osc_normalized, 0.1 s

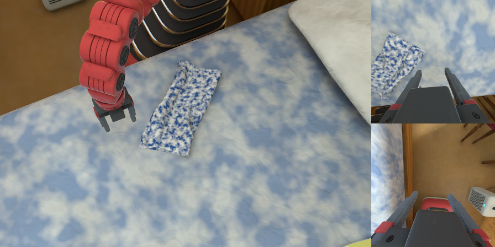R 640 102 779, 0 0 -100, 0 -100 0, 80. L 391 582 723, -1 0 -100, 100 -4 -1, 60. Camera 419 997 1617, -19 -35 -92, -90 43 2

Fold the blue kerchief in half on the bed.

[0.000, -0.001, 0.000, 0.000, 0.000, 0.000, -1.00, 0.001, 0.000, 0.000, 0.000, 0.000, 0.000, -0.51]
